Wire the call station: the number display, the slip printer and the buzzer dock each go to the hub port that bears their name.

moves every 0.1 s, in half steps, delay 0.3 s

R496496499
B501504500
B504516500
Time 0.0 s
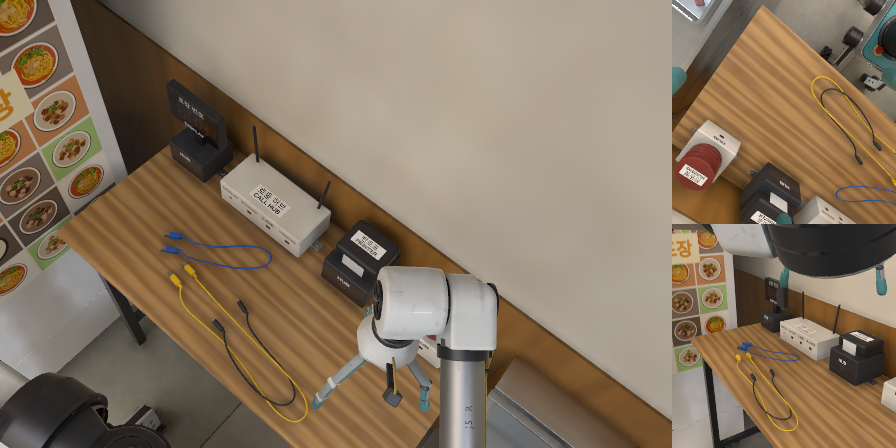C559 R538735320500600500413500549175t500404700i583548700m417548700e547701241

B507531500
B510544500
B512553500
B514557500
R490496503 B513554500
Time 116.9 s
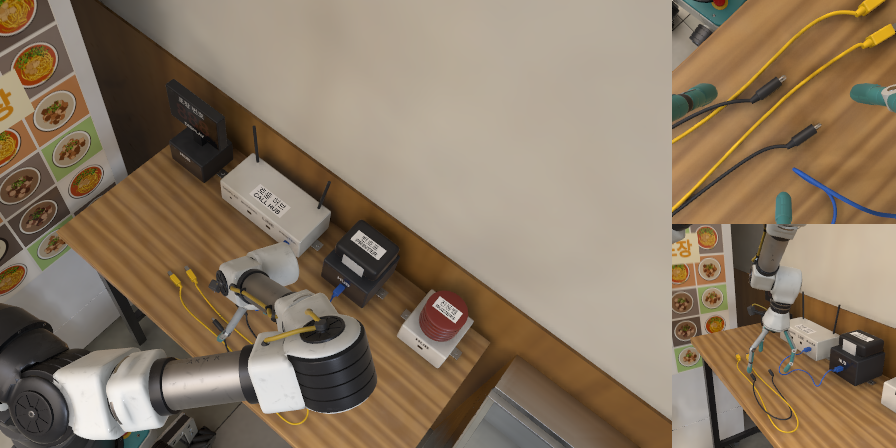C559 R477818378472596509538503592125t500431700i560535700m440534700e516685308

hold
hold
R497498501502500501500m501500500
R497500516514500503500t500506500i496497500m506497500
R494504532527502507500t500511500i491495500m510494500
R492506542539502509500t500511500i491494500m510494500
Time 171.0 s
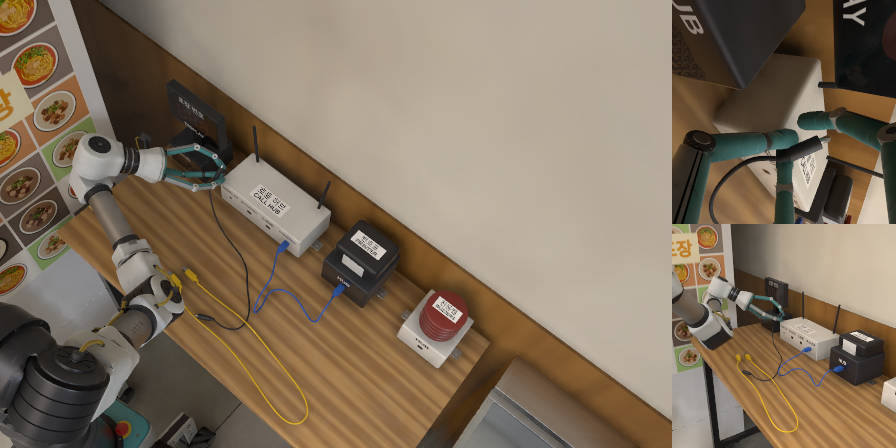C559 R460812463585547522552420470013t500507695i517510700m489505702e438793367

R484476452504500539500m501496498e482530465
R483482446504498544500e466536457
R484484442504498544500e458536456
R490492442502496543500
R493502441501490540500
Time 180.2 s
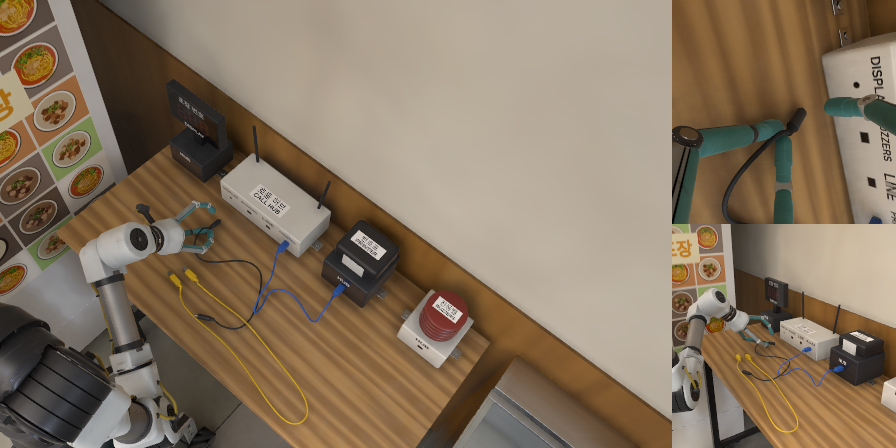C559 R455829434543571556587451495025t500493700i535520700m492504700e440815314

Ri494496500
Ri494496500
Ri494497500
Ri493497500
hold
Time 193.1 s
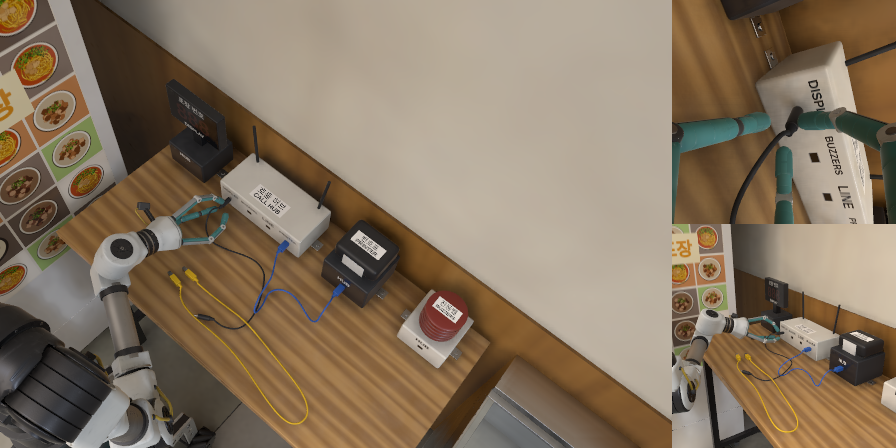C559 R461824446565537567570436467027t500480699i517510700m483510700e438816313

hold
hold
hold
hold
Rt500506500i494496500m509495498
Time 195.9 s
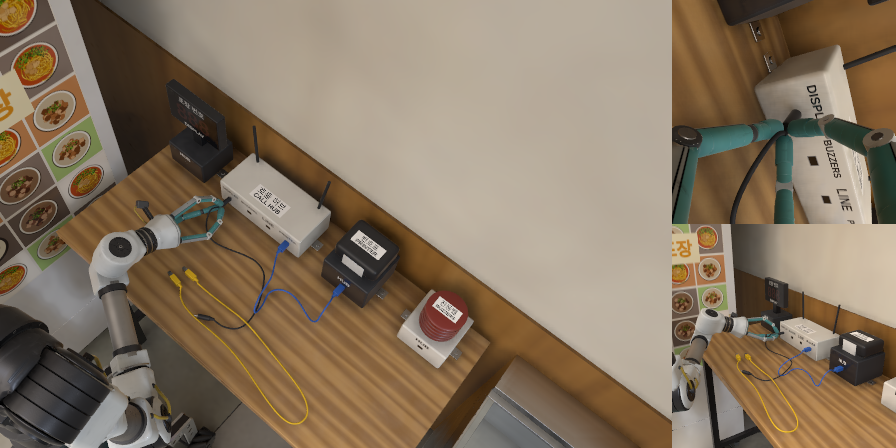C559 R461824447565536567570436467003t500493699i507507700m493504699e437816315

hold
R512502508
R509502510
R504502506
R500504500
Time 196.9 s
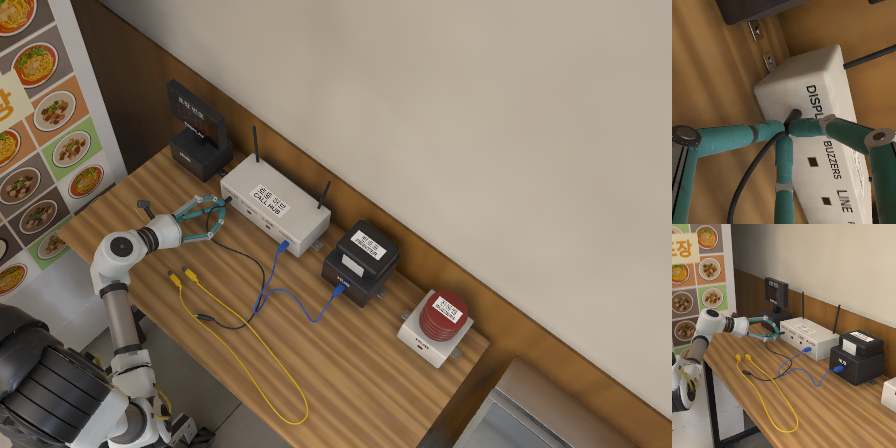C559 R461824447565536567570436467004t500494699i508507700m493504698e437816314

Rt500509498i493494498m508494497
Ri494494498m507495497
Rt500505498
Rt500504498i495495498
Rt500495500i498496498m497504502
Rt500489500i503499498m492507503
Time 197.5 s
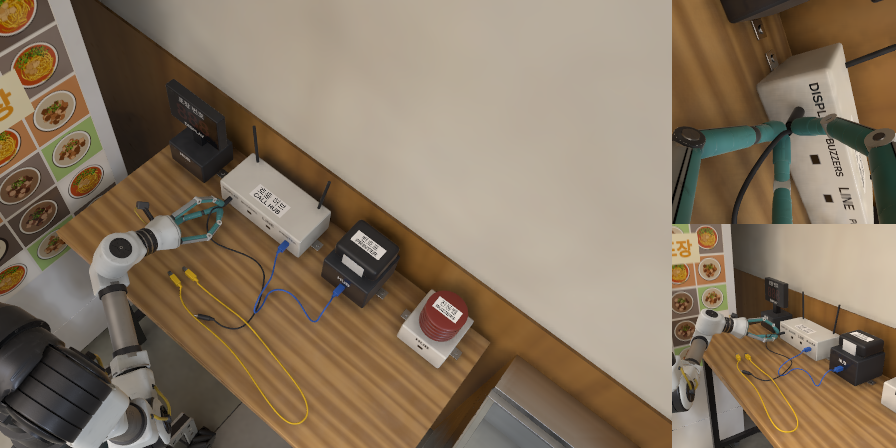C559 R461824446565536567570436467002t500496699i510508701m495501697e437816313

Rt500482499i509503497m488510502
Rt500483500i514507498m487508501
Rt500492500i509505500
Rt500499501
hold
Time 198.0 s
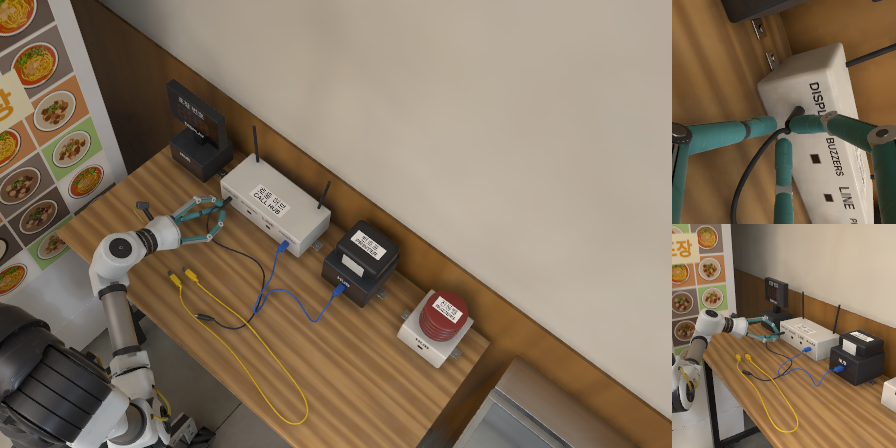C559 R461824446565537567570436467018t500483699i513507699m487507700e437816313

R494494498t500501500i499500501
R492490493
R483478482e499500489
R475464468500498500500e498500480
R472450457497490503500e507500467
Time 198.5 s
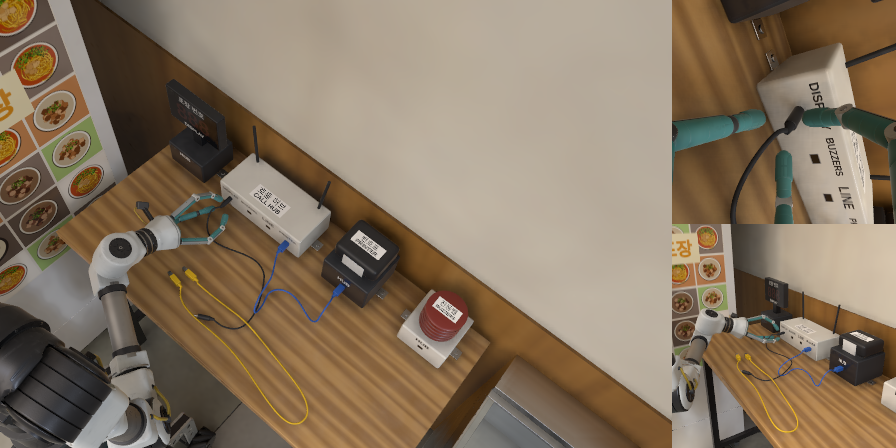C559 R461824446565537567570436467036t500475700i522512700m479512700e437816313

R479442451491478508500e522500455
R491444451486468510500e545496448
R506450451483462513500e569490447
R517460451482458515500e589482443
R526470450482456515500e607472441
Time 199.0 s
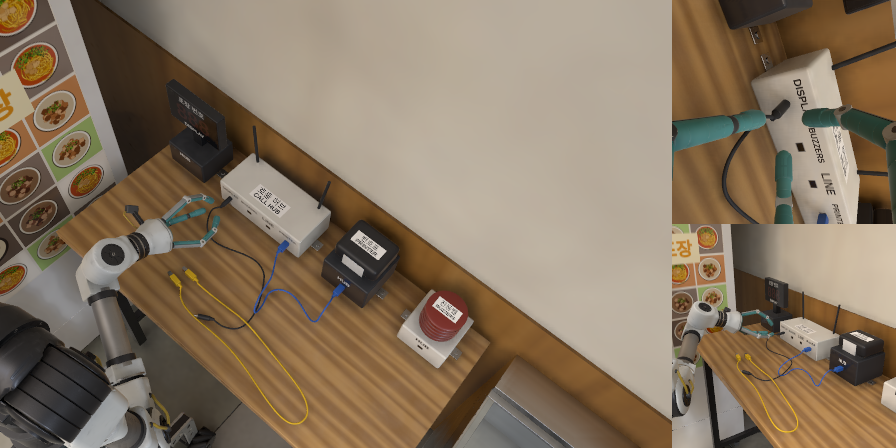C559 R456816439559540570574438474036t500475699i521512700m479512700e437816308

R532478450482456515500e620462437
R536482451482456515500e631448437
R537486453482456515500e638434437
R538490456482456515500e641418438
R536492457482456515500
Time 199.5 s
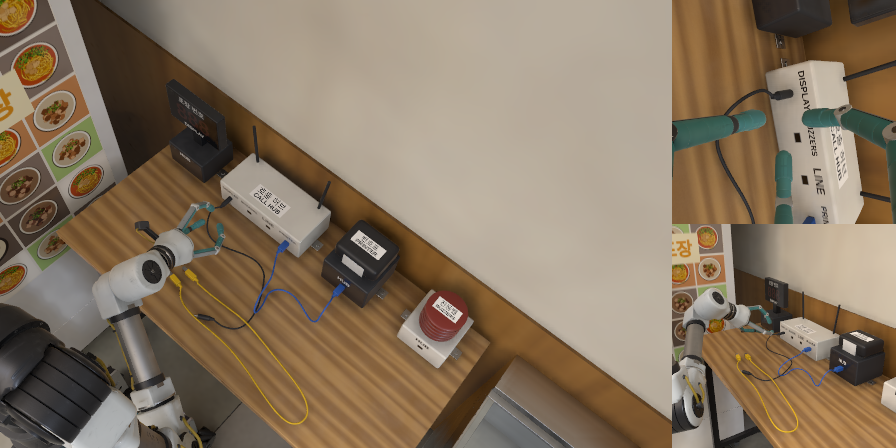C559 R460811429528555578583446509036t500475699i521512700m479512700e461810294

R536492457482456515500
R534492455482454515500
R534492455480454514500
R531494451482454509500
R527496450482454502500
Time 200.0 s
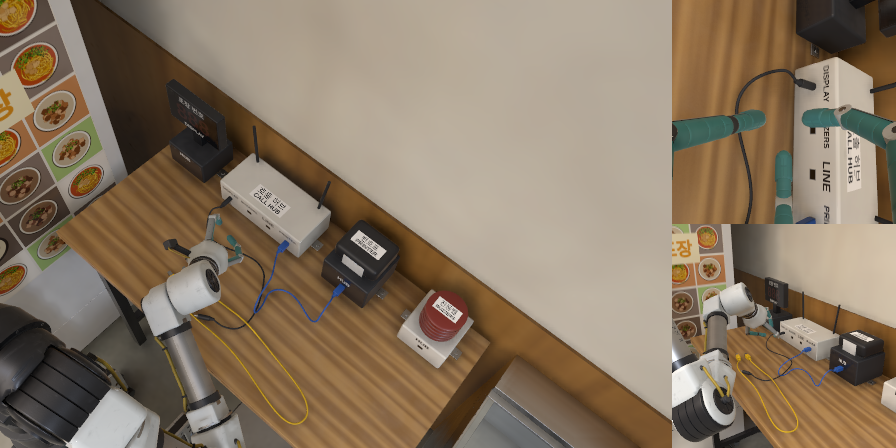C559 R466810420501565576581456538036t500475699i521512700m479512700e483796284

R524498449484454497500
R524496449483454494500
R523500451483454494500
R520502452484454492500
R512506451483452494500
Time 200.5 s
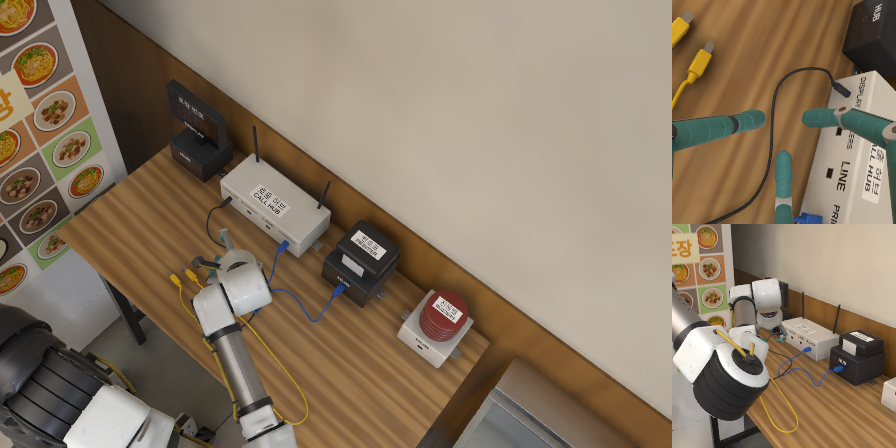C559 R471811408474575561563465569036t500475699i521512700m479512700e507765275

R507510449483452494500
R498512449483452494500
R491512451484452492500
R482514454484452492500
R476516458484454490500
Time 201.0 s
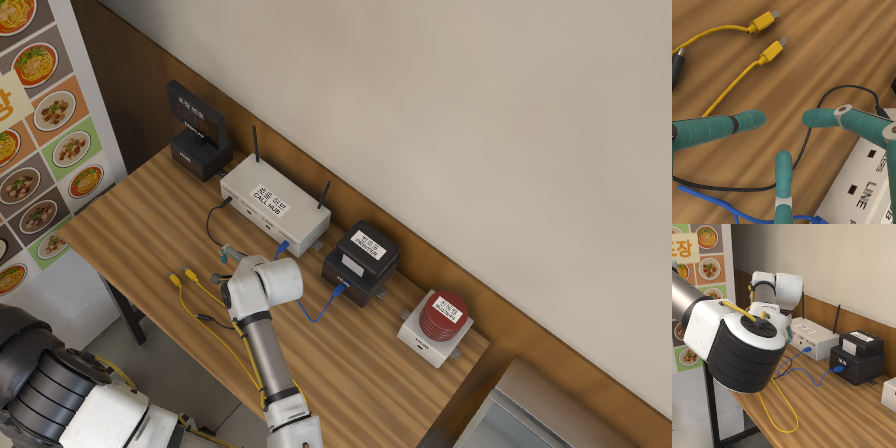C559 R473813398461582543538471588036t500475699i521512700m479512700e512755275

R471518461484456486500
R467518461484458480500
R465518459485458476500
R463520458486460474500
R464522456485462476500
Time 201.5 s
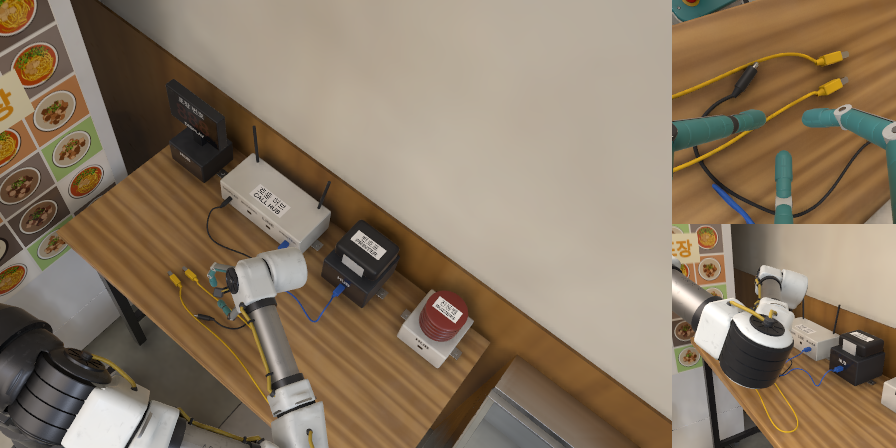C559 R469817387457588520505480598036t500475699i521512700m479512700e513756281

R467522459486466478500
R476516471491476484500
R487506483
hold
hold
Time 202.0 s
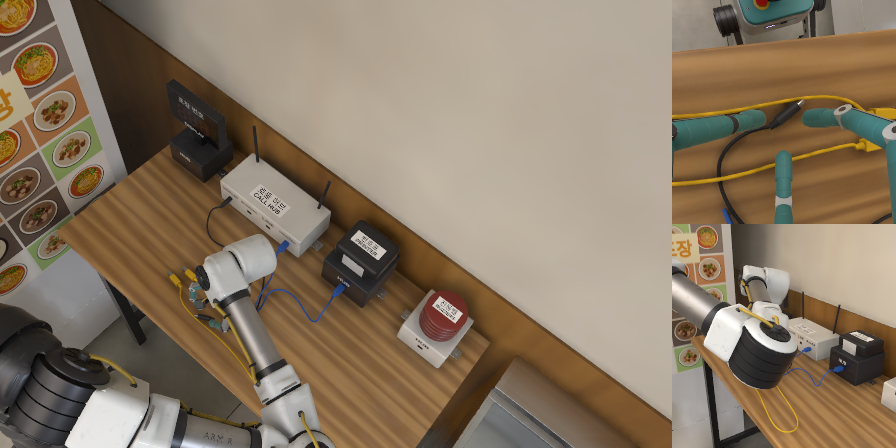C559 R463822377469595501476492597036t500475699i521512700m479512700e513762289

hold
hold
Rt500507500i504502500m506497500
hold
hold
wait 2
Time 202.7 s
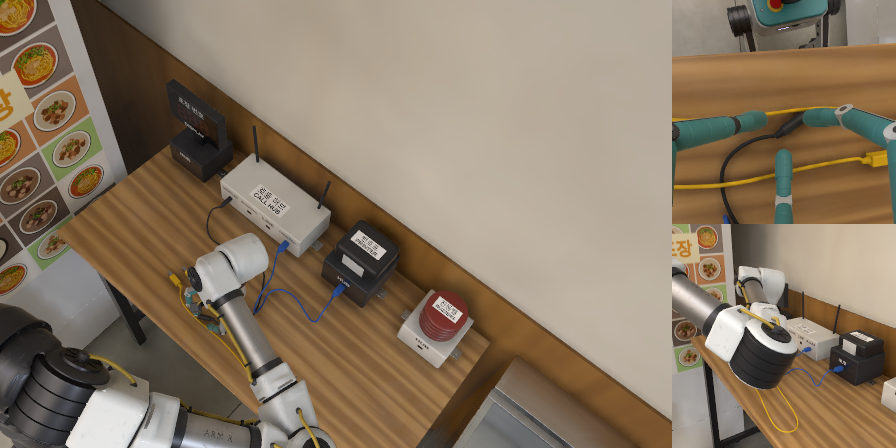C559 R463823376472596498472493596031t500481699i524514700m483510700e512763291

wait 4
R490512505498496489500
R483522513496494475500
R479528518494492468500
R481524519495492471500
R488514511496494480500
hold
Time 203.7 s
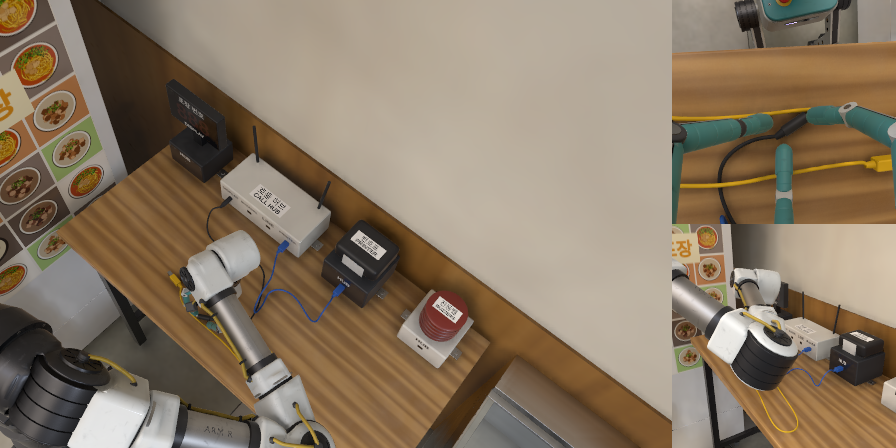C559 R462826377481598496469498595030t500482699i525514700m485509700e510768297

hold
hold
hold
R496504501
R496508501
R496512499
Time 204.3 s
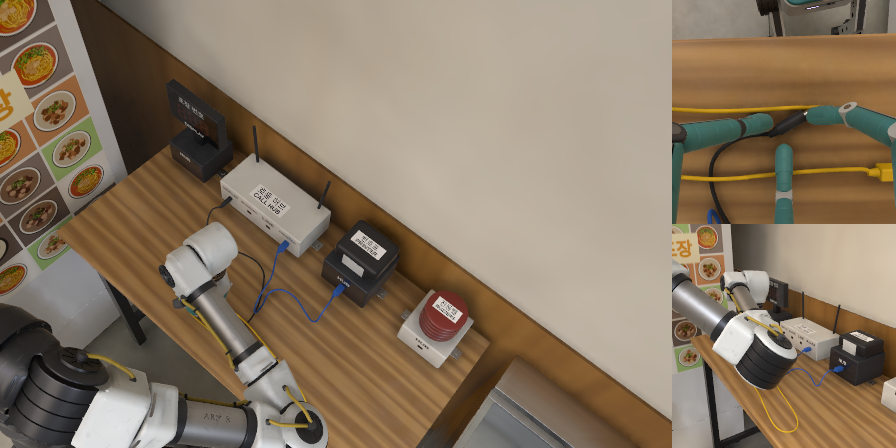C559 R461828378490599494467503594030t500482699i525514700m485509700e508771303

R496510499
R494508498
R494506500
Ri499500499
hold
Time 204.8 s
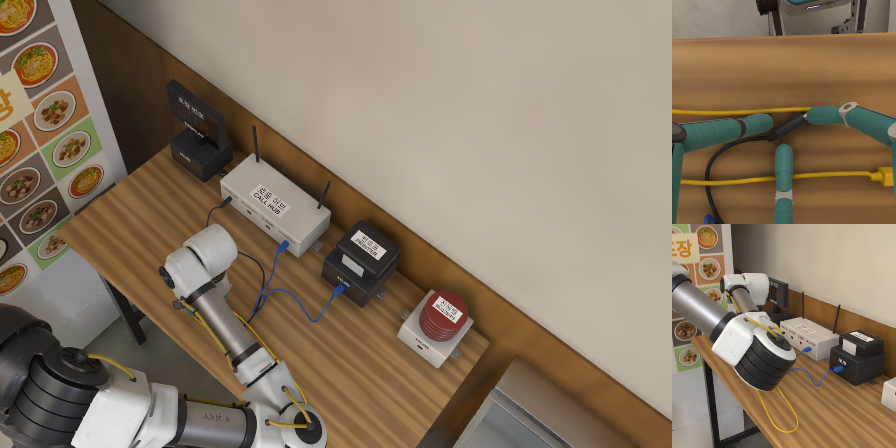C559 R461830378490599494467503594030t500482699i525514700m485509700e508772302

R498500499i500501499
hold
Ri501501501m500500499
Ri501500502
R498498499i501499502m499500499
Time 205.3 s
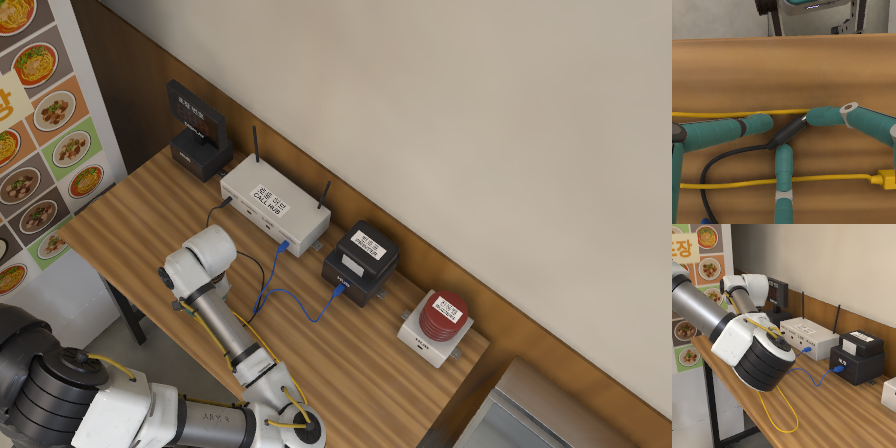C559 R461831379490599494467503594030t500482699i525515699m485509700e508773302

R498490499i500498502m499500500
R500484500500498500500i499498500m500500501
R503482503500484500500i499499499
R505486504500472500500
R506494502500474500500i500501499
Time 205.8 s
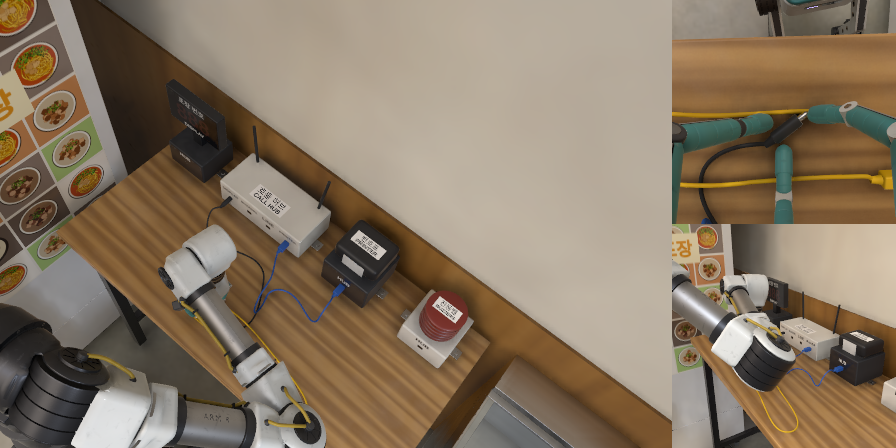C559 R461830378490599494467503594031t500482699i526514701m484509699e508773302

R504500501
R503502499
hold
hold
hold
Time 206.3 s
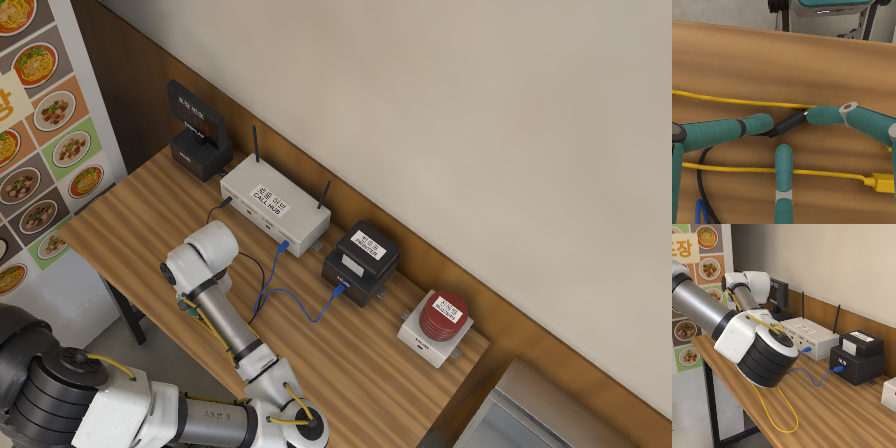C559 R462829379491599492455503589030t500482699i525514700m485509700e509771304

R498500499
R498502499
R498504499
R500504500
R500504500
Ri499500500
Ri498499500
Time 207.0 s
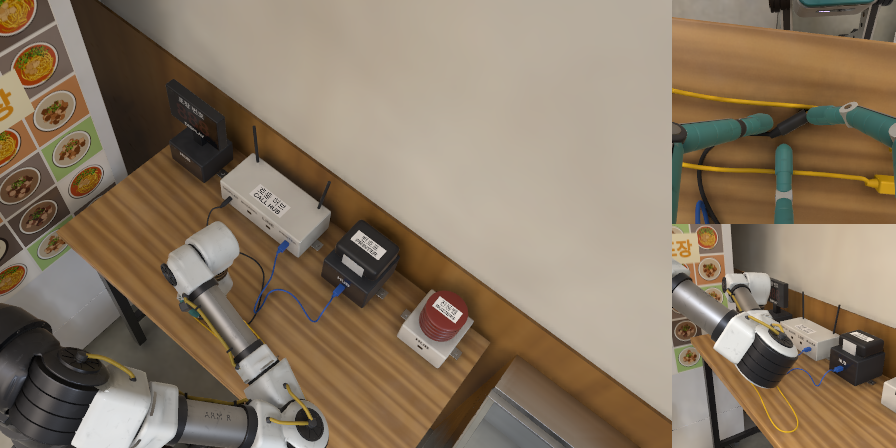C559 R463830379491599492455503589030t500482699i525514700m485509700e509771303

R501502498i496499500
Ri495498500
Ri494498500
Ri493497500
Ri492497500
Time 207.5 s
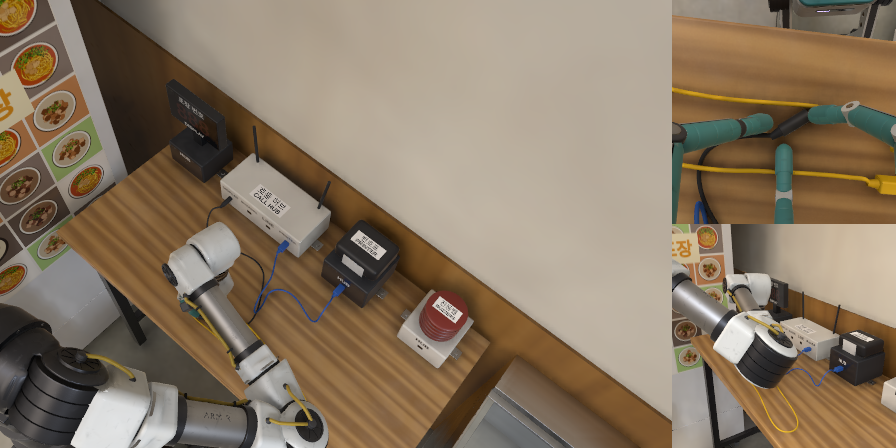C559 R463830379490599493454502589031t500482699i526515699m485509700e509771303

R499500497i491496500
R499498497
R499498497i492496499
R503498497i494497499
R505498497i501500499
R507498498i508504499
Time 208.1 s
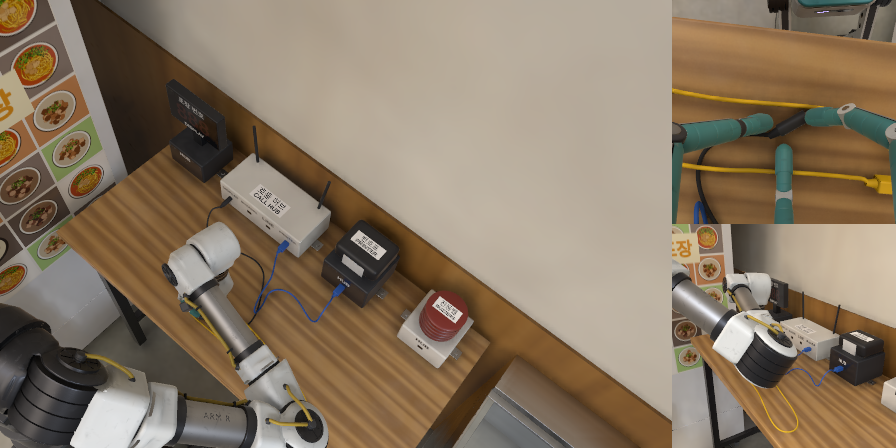C559 R463830379490599492454502589026t500482699i519512700m485509700e509771303

R508498501i513506499
R508498501i507503501
Ri500500501
R501496498i496498501
R496496499
